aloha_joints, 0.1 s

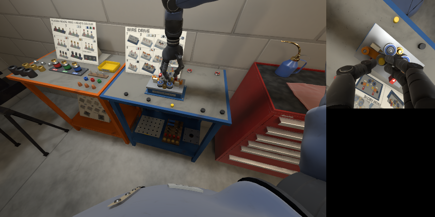R joints 123 26 -119 109 -70 23 63, 727 -104 115, 0 -2 -100, -27 96 -3, 20, tips 0 -22 176, 15 21 178, -15 21 178. Torso joints 605. Base. Camera 133 -10 535, 63 -4 -77, -7 -100 0
[2.144, 0.462, -2.069, 1.894, -1.226, 0.397, 1.100, 0.13, 0.000, -0.022, 0.176, 0.015, 0.021, 0.178, -0.015, 0.021, 0.178, 0.605, 0.000, 0.000, 0.000]

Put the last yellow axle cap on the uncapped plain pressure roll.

[2.160, 0.462, -2.078, 1.907, -1.215, 0.405, 1.050, 0.17, 0.000, -0.027, 0.176, 0.015, 0.026, 0.178, -0.015, 0.026, 0.178, 0.605, 0.000, 0.000, 0.000]
